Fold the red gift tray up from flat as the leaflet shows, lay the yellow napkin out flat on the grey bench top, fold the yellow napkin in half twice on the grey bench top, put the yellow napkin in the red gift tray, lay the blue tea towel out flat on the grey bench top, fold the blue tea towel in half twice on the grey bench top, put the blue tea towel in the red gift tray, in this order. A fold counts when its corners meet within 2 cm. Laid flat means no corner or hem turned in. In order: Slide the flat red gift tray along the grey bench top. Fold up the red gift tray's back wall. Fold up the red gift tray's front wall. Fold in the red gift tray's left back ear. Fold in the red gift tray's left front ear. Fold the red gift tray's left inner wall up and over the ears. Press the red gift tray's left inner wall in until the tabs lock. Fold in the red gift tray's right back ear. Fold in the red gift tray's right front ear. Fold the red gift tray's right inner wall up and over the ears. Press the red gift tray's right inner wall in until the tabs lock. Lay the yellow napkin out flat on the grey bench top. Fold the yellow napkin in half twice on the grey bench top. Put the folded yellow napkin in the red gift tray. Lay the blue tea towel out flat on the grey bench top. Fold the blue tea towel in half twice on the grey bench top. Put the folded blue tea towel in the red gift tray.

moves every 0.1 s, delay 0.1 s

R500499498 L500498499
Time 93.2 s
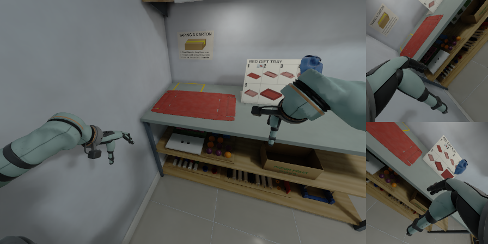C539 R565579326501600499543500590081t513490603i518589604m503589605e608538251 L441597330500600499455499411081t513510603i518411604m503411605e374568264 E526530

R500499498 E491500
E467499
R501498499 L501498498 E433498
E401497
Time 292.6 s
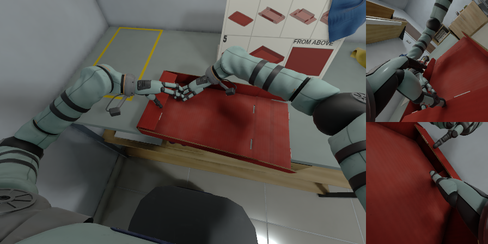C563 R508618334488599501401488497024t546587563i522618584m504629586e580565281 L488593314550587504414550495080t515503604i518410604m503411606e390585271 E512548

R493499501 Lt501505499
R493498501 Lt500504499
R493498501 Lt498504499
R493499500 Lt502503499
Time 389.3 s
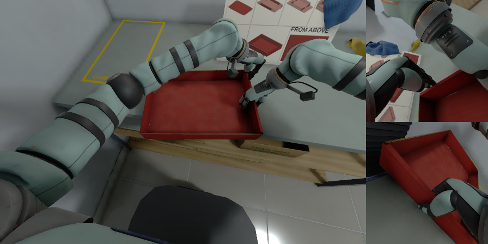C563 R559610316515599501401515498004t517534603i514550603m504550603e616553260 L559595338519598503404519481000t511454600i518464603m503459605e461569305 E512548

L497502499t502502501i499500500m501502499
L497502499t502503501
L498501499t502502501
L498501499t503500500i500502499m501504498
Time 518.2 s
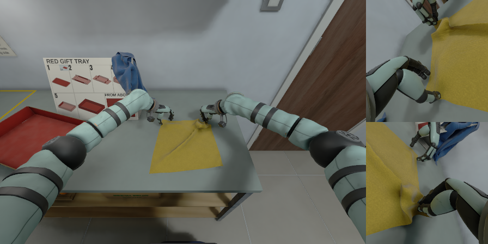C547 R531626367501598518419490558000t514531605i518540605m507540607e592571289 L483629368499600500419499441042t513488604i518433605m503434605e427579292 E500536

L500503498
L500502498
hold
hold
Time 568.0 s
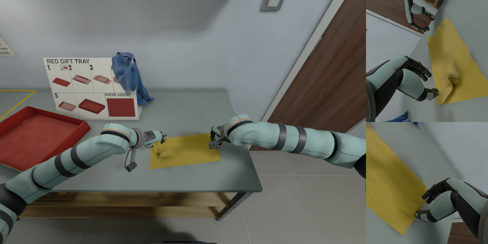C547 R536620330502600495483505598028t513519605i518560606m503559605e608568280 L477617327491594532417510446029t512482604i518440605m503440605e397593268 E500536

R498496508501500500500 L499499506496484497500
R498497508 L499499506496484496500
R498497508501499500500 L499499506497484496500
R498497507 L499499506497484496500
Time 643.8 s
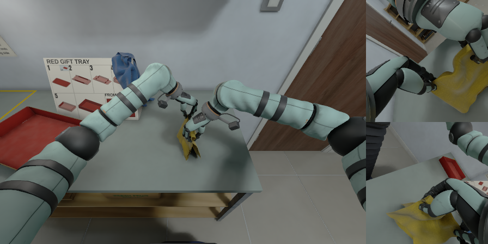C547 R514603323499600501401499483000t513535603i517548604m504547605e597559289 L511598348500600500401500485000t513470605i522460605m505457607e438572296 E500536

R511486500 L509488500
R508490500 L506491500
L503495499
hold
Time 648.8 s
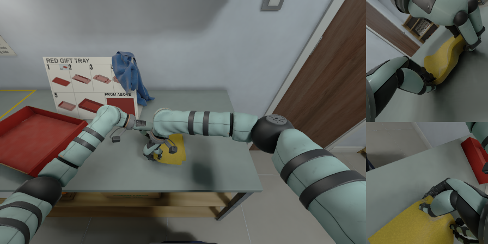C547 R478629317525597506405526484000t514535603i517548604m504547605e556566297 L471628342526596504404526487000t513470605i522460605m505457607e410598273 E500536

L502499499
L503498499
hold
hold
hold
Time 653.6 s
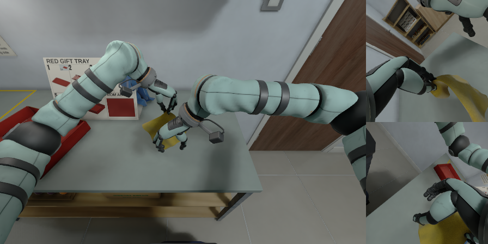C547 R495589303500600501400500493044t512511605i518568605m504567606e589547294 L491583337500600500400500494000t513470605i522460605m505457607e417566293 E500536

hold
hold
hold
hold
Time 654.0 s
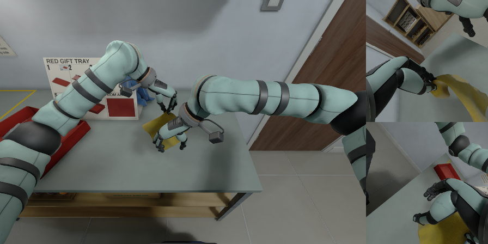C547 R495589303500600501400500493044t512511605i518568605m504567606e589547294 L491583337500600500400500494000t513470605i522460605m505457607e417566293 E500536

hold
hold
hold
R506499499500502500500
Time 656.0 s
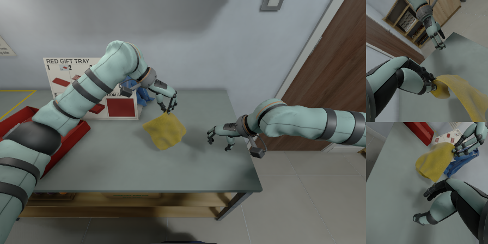C547 R536604315500600501418500557044t512511605i518568605m504567606e620549270 L490583337500600500400500494000t513470605i522460605m505457607e417566293 E500536

hold
R499498499501500500500
hold
hold
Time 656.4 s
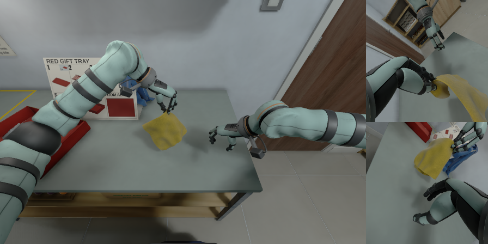C547 R536605315500600501418500557044t512511605i518568605m504567606e621549270 L491583337500600500400500494000t513470605i522460605m505457607e417566294 E500536

hold
hold
L502498498503500500500
L505498497506501500500
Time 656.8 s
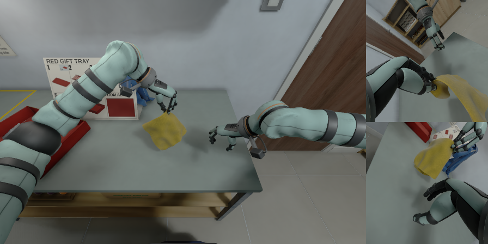C547 R536605315500600501418500557044t512511605i518568605m504567606e621549270 L491583337499600501400500494000t513470605i522460605m505457607e417566293 E500536

L507497495508501500500
L508496495510501500500
L509496495512502501500
L510496495512502501500
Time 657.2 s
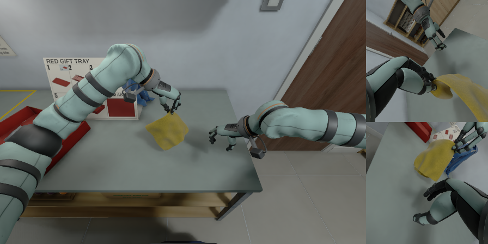C547 R536605315500600501418500557044t512511605i518568605m504567606e621549270 L495582336499599517400500496000t513470605i522460605m505457607e417568293 E500536

L510496494512501500500
L509497494512501500500
L509498494512502500500
L509498495512502500500
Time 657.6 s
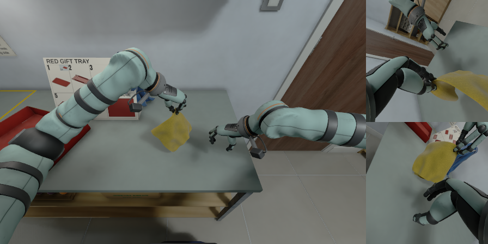C547 R536605316500600501418500557044t512511605i518568605m504567606e621549270 L498581335499595532400500497000t513470605i522460605m505457607e417570293 E500536

L509497495512501500500
L509496495512501501500
L509496495512501501500
L509497495512501500500
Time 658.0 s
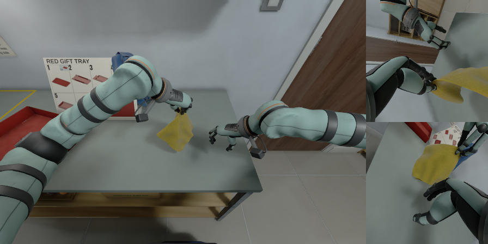C547 R536605316500600501418500557044t512511605i518568605m504567606e620549270 L503580334499586551400499499000t513470605i522460605m505457607e419573292 E500536

L509498495512502500500
L509497495511502500500m499509495e508511498
L507498496509501500500
L505498497507501500500
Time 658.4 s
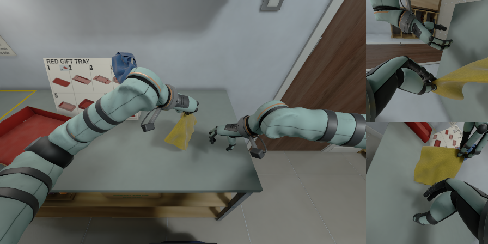C547 R536605316500600501418500557044t512511605i518568605m504567606e620549270 L507580333500576565400499502000t513470605i522460605m504457607e421578291 E500536

R499499499
hold
hold
hold
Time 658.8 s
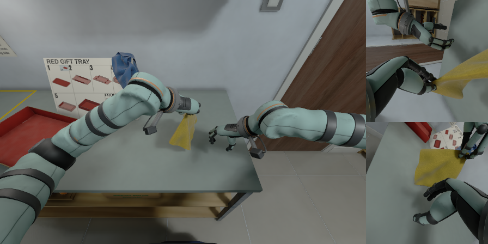C547 R536605316500600501418500557044t512511605i518568605m504567606e620549271 L508580333501574567400499502000t513470605i522460605m504457607e421578291 E500536

hold
hold
L498499499
hold
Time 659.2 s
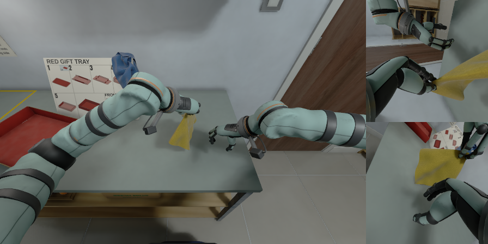C547 R536605316500600501418500557044t512511605i518568605m504567606e620549271 L508580333501574567400499502000t513470605i522460605m504457607e421578291 E500536

hold
hold
L500498498
hold
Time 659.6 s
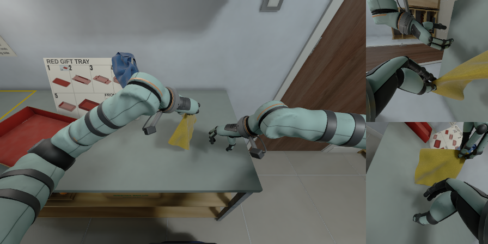C547 R536605316500600501418500557044t512511605i518568605m504567606e620549271 L508580333501574567400499502000t513470605i522460605m504457607e421578291 E500536

hold
hold
hold
hold
hold
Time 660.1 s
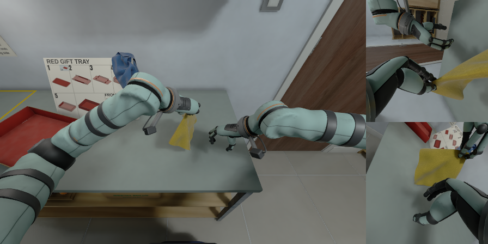C547 R536605316500600501418500557044t512511605i518568605m504567606e620549271 L508580333501574567400499502000t513470605i522460605m504457607e421578291 E500536

hold
hold
hold
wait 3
L495501500501500501500
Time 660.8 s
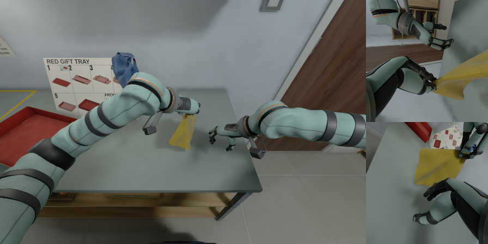C547 R536605316500600501418500557044t512511605i518568605m504567606e620549271 L508580333501574567400499502000t513470605i522460605m504457607e421578291 E500536

L490504502501501501500
L486508503500502500500
L483510503500502500500
L482512503500502500500
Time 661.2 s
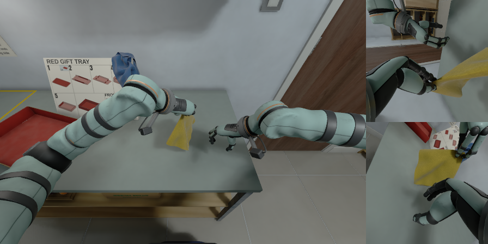C547 R536605316500600501418500557044t512511605i518568605m504567606e620549271 L503583334501574567400498504000t513470605i522460605m504457607e416581288 E500536

L483514503500503500500
L483515504500503500500
L483515504500502500500
L484515504500502500500
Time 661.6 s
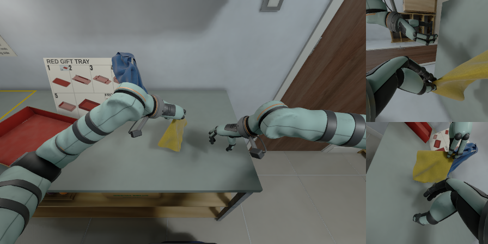C547 R536605316500600501418500557044t512511605i518568605m504567606e620549271 L496590336504574567400498508000t513470605i522460605m504457607e410585283 E500536

L484515504500502499500
L484515504
L484515503500501499500e493512488
L483515504500502499500
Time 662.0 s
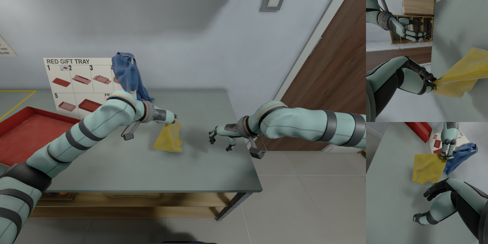C547 R536605316500600501418500557044t512511605i518568605m504567606e621549271 L489597339507574567401499511000t513470605i522460605m504457607e405589277 E500536

L483514504500502499500
L484514503500501498500
L485516503499501498500
L484516504
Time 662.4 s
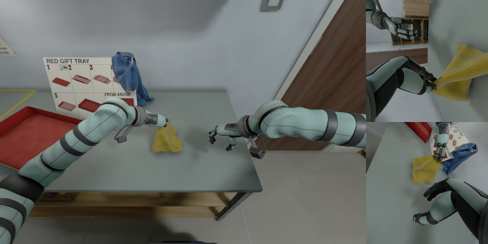C547 R536605316500600501418500557044t512511605i518568605m504567606e621549270 L482604341510574566401502513000t513470605i522460605m504457607e401592272 E500536

L483515505500501499500
L484514504
L484514503500501499500
L484514504500501498500
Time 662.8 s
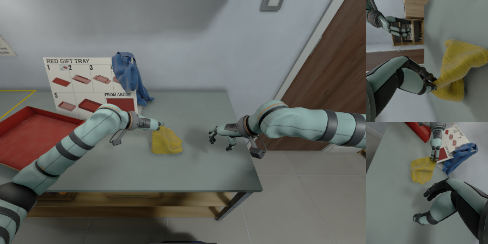C547 R536605316500600501418500557044t512511605i518568605m504567606e621549270 L475612343513574566401504515000t513470605i522460605m504457607e398594267 E500536

L484514505499500498500
L484514504
L484515504500500498500
L484514504500500498500
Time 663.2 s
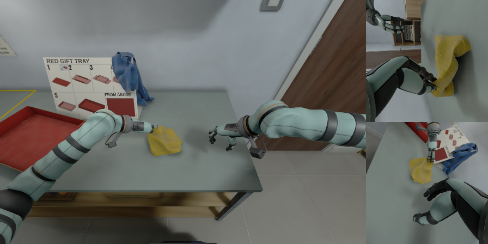C547 R536605316500600501418500557044t512511605i518568605m504567606e621549270 L468619345515575565401507516000t513470605i522460605m504457607e397596264 E500536

L483513504500499498500
L483512504499499498500
L483511504499500498500
L486508503500500498500
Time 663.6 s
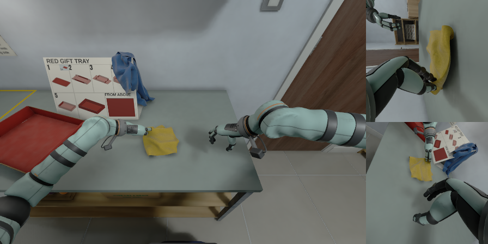C547 R536605316500600501418500557044t512511605i518568605m504567606e621549271 L460625348518575564402510515000t513470605i522460605m504457607e397598261 E500536

L490506502
L495503500
L499500499500500500500
hold
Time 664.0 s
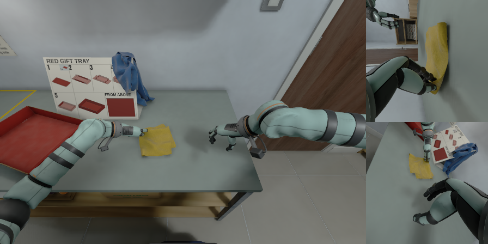C547 R536605316501600501418500557044t512511605i518568605m504567606e621549271 L457628349519575564402512515000t513470605i522460605m504457607e397599260 E500536

hold
hold
L500498499
hold
L501498499
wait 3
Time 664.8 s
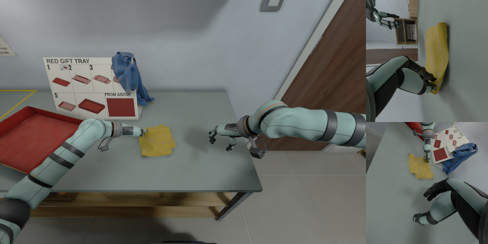C547 R536605316501600501418500557044t512511605i518568605m504567606e621549271 L457628349519575564402512515000t513470605i522460605m504457607e397599260 E500536

R495500502500502500500t500496500i500503500m500504500
R489502505500503500500
R484503509500504500500i500503500
R480504512500506500500
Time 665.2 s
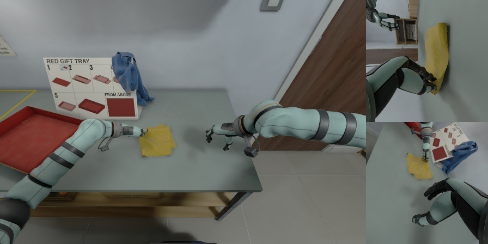C547 R533606318501600501420500560050t512508605i518570605m504571606e619550273 L457628349519575564402512515000t513470605i522460605m504457607e397599261 E500536

R479504512500506500500
R479504511500506500500 L500498499
R479505511501506500500
R479505512501506500500
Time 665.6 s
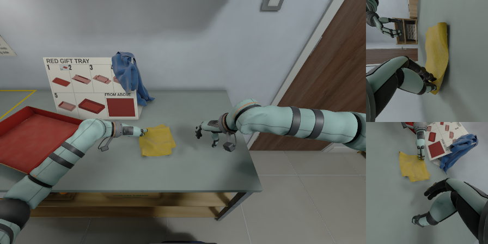C547 R522609324501600500427500568051t512507605i518571605m504571606e608555283 L457628349519575564402512515000t513470605i522460605m504457607e397599260 E500536

R479505512501506500500
R479504512501506500500
R479504513500506500500
R478505513500506500500
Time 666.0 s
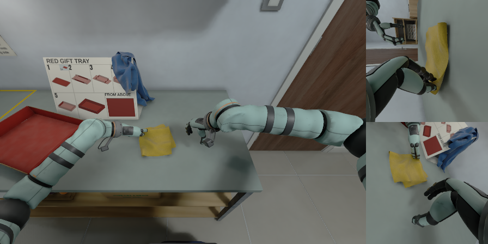C547 R513611330501600500433501574051t512507605i518571605m504571606e598558289 L457628349519575564402512515000t513470605i522460605m504457607e397599260 E500536

R478505512501506500500
R478504512501506500500
R479505512501506500500
R480508511501506500500e474505508
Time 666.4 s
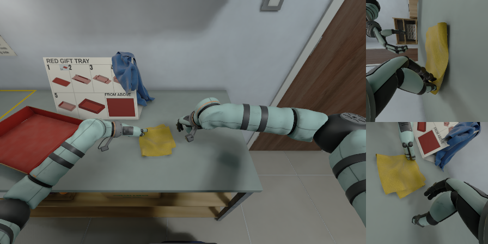C547 R503614336502600500440501580051t512507605i518571605m504571606e587561294 L457628348519575564402512515000t513470605i522460605m504457607e397599260 E500536

R480510509501506501500
R480511507501505501500
R481512507501505501500
R482513507502505501500
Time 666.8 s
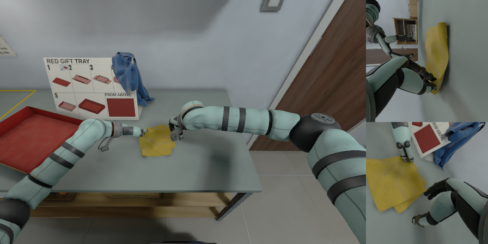C547 R494620341501600500447500585051t512507605i518571605m504571606e576565296 L457628349519575564402512515000t513470605i522460605m504457607e397599260 E500536

R485516505501504500500
R490518503501502500500
R495516501
R499512499
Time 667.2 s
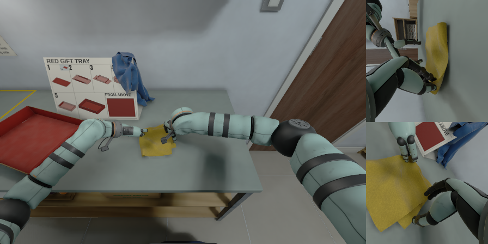C547 R489628343501600501451500587051t512507605i518571605m504571606e570570296 L457628349519575564402512515000t513470605i522460605m504457607e397599260 E500536

R501506499
hold
hold
hold
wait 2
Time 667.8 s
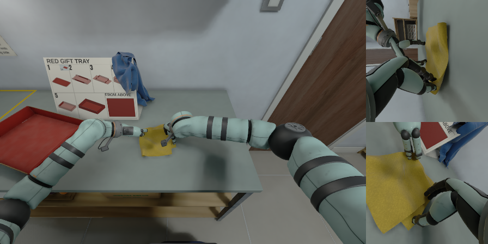C547 R489630343501600501451499587051t512507605i518571605m504571606e569571296 L457628349519575564402512515000t513470605i522460605m504457607e397599260 E500536

R502498499
hold
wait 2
R501500499
R501503499
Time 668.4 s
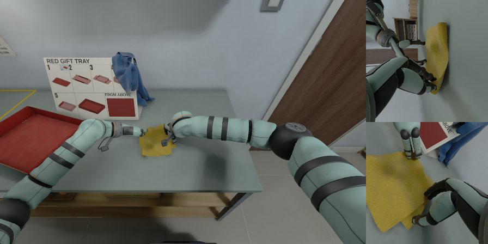C547 R489630343501600502451499587051t512507605i518571605m504571606e569571296 L457628349519575564402512515000t513470605i522460605m504457607e397599260 E500536

R501504498
R501502498
R500501499
hold
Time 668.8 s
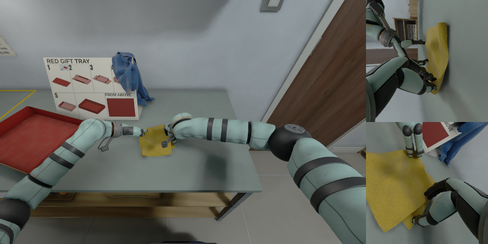C547 R489631343501600502451499587052t512507605i518571605m504572606e569572295 L457628349519575564402512515000t513470605i522460605m504457607e397599260 E500536

hold
R501501499t501500500
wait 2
R501501499500500501500t501501500
R502501499501501502500m499499499
R502501498502501501500
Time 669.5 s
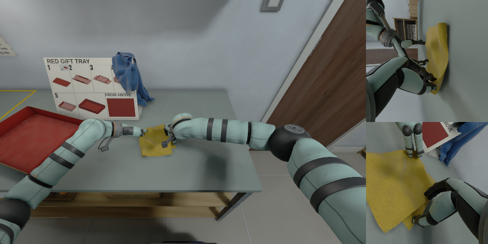C547 R489631343500600502451498587052t512507605i518571605m504571605e570573295 L457628349519575564402512515000t513470605i522460605m504457607e397599261 E500536

hold
hold
Rt501500500m501501501
hold
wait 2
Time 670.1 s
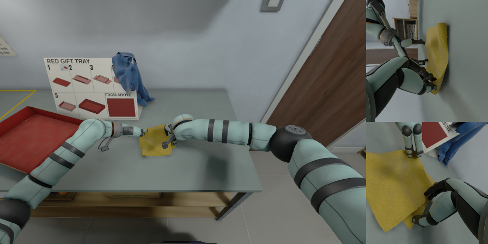C547 R489631343500600503451497587051t512508604i518571605m504571605e570573295 L457628349519575564402512515000t513470605i522460605m504457607e397599261 E500536

R500501503501502501500t501494500i500505500m500506500
R499501508502505501500t501487500i500511500m500513500
R498501510502506501500t501481498i500513500m500517499
R498501508501506501500t501481496i500513499m500514500
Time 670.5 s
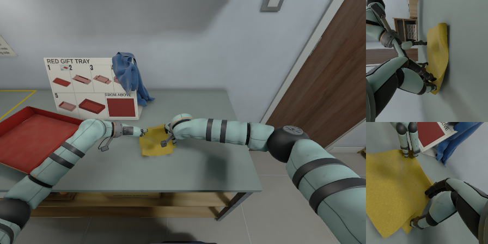C547 R488631346499600504456496590073t513497604i518581606m504582606e568574295 L457628349519575564402512515000t513470605i522460605m504457607e397599261 E500536

R500500505501504501500t501484495m500507500
R501500501t501490495i500504499
hold
R501500499t500499499
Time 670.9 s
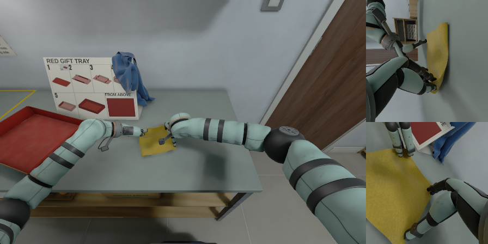C547 R488632347499600505460495591081t514482600i518589604m504589605e567574295 L457628349519575564402512515000t513470605i522460605m504457607e397599260 E500536

R500500499t501505503
R500500499t501508504
R501501499t501508504
Rt499509504
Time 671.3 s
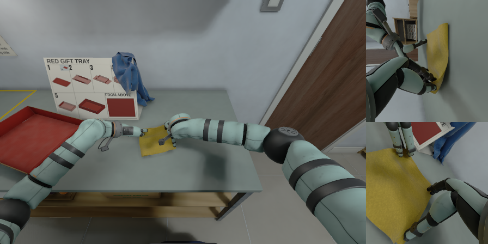C547 R488632347498600505460495591081t514483601i518589604m504590605e567575295 L457628349519575564402512515000t513470605i522460605m504457607e397599261 E500536

Rt498510504
Rt498511504
hold
R501499500t498511504 Lt502482493i495508496m500507496
